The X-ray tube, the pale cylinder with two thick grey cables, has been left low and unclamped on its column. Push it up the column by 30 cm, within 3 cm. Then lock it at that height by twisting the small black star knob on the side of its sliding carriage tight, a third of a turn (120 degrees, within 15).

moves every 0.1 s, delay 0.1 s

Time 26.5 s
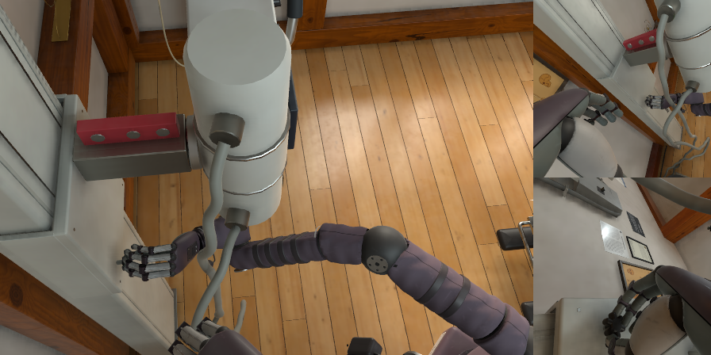C563 R425770338400493496507437423019t515525639i521561640m503556641r488553636l473555620e558750337 L492666268500600500578499438114t515524637i521391641m504391640r487390636l472389618e547684208

R501497499477493493500t504529490i499484494m501490496r500499500l500499500
R501497499477493493500
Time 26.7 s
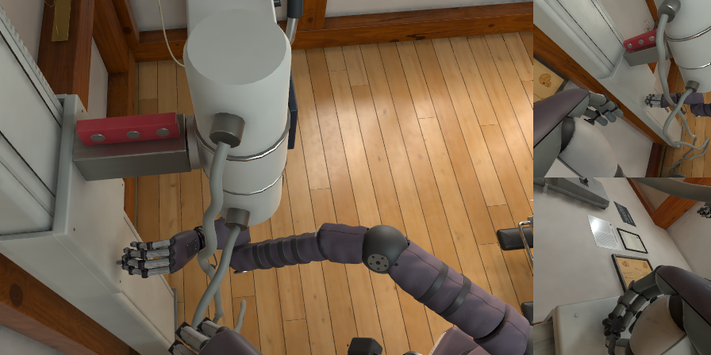C563 R425770338400498493506427432019t515525639i521561640m503555640r488553636l473555620e559751338 L492666268500600500578499438114t515524637i521391641m504391640r487390636l472389618e547684208

R501498500478493493500
R501498500478492494500
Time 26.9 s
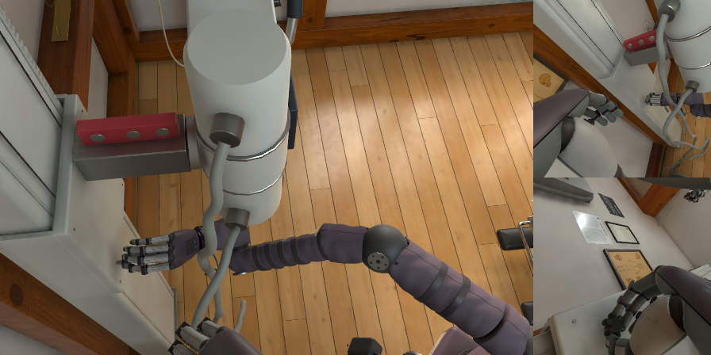C563 R425770338401501490505418443018t515525639i522561640m504555640r488552636l473554620e559752338 L492666268500600500578499438114t515524637i521391641m504391640r487390636l472389618e547684208

R501498500478492494500
R500498500477491495500
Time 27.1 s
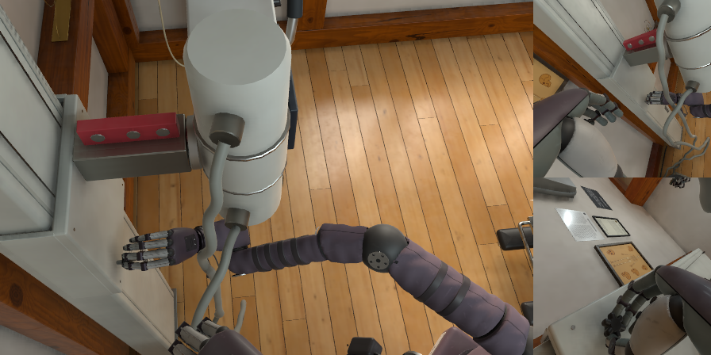C563 R425770338401503485504411455018t515525639i522561640m504555640r488552636l473554620e559753339 L492666268500600500578499438114t515524637i521391641m504391640r487390636l472389618e547684208

R500498500477491496500
R500498500477491496500
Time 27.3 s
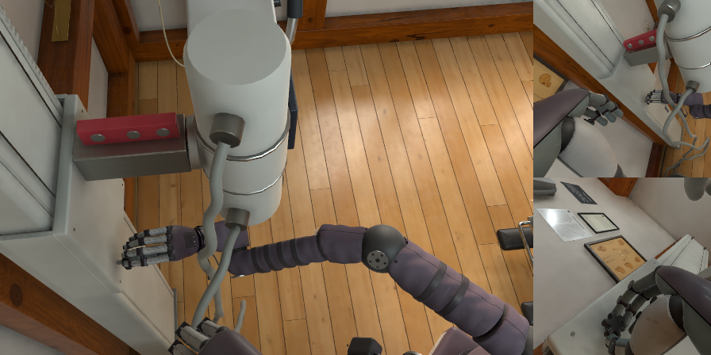C563 R425771338402504480503405468018t515525639i522561640m504555640r488552636l473554620e559754339 L492666268500600500578499438114t515524637i521391641m504391640r487390636l472389618e547684208

R500498500477491497500
R500498500477491497500
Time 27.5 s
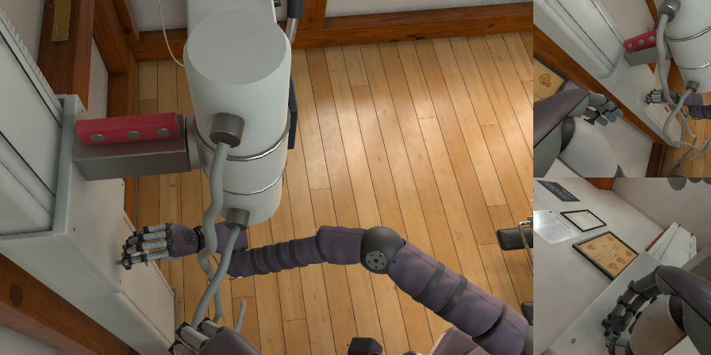C563 R425771338404503473501401485018t515525639i522560640m504555640r488552636l473554620e558758339 L492666268500600500578499438114t515524637i521391641m504391640r487390636l472389618e547684208

R500499500477491498500
R500499499477491499500i498484494m501491498
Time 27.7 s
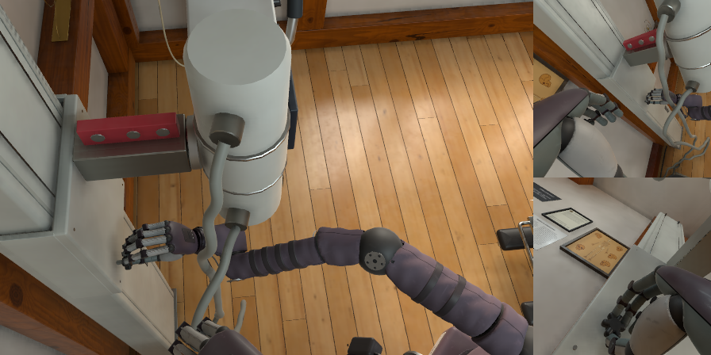C563 R425771338405501469500400495018t515525639i522560640m504555640r488552636l473554620e558759339 L492666268500600500578499438114t515524637i521391641m504391640r487390636l472389618e547684208

R500499499477491499500
R500500499477491500500
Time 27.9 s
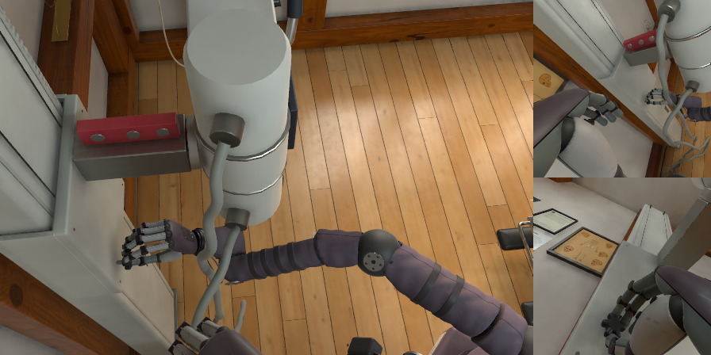C563 R425771338406498465499400509018t515525639i522560641m504555640r488552636l473554620e558761339 L492666268500600500578499438114t515524637i521391641m504391640r487390636l472389618e547684208

R499500499478492500500
R499499499481493501500
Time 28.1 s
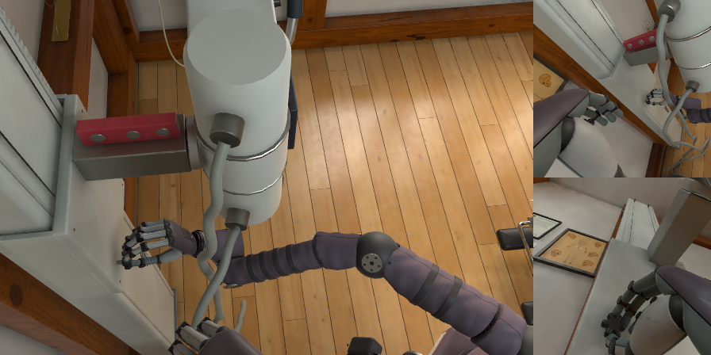C563 R425771338408494461497403522018t514525639i522560641m504555640r488552636l473554620e557764339 L492666268500600500578499438114t515524637i521391641m504391640r487390636l472389618e547684208

R499499499485494501500t508529491m500491498
R499499499490496501500
